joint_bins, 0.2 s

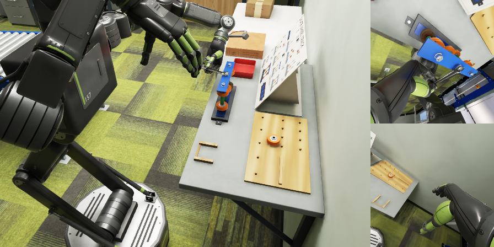R joints 125 36 -68 102 -88 110 -114, 405 -134 1282, 0 0 -100, 100 0 0, 96, tips 15 -12 123, 21 106 124, 4 106 125, -13 107 122, -28 104 102. L joints 95 73 -116 66 143 -96 59, 383 401 950, -28 -96 -7, -1 -6 100, 0, tips 13 -40 123, 22 -53 125, 5 -54 124, -11 -43 56, -22 -42 51. Torso joints 400. Base. Camera 590 -652 1599, -22 71 -67, 96 26 -3

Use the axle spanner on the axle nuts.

128 128 128 128 128 128 128 255 128 128 128 128 128 128 128 128 128 128 128 128 128 128 128 128 128 128 128 128 128 128 0 128 128 128 128 128 128 128 128 128 128 128 128 128 128 128 128 128 128 128
